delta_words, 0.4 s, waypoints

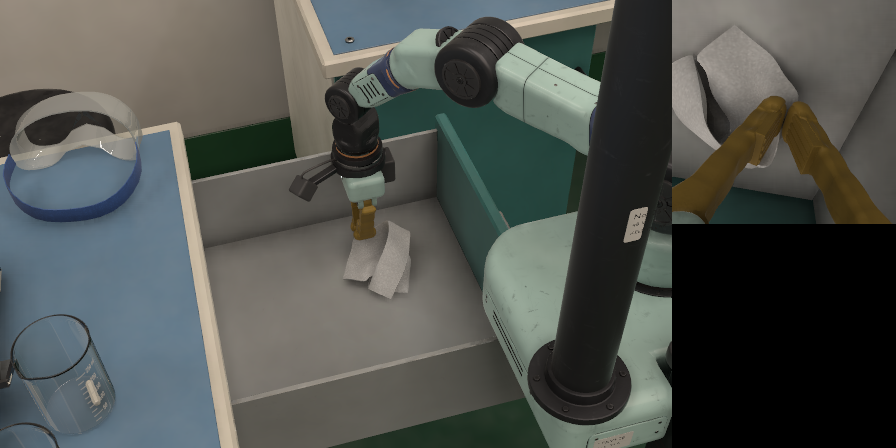R -25 843 833, 0 100 0, -24 0 97, 1. Camera 889, -5 71 70, 100 7 0

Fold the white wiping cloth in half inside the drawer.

R right 4 down 8 away 5 tipaway 0 open 3
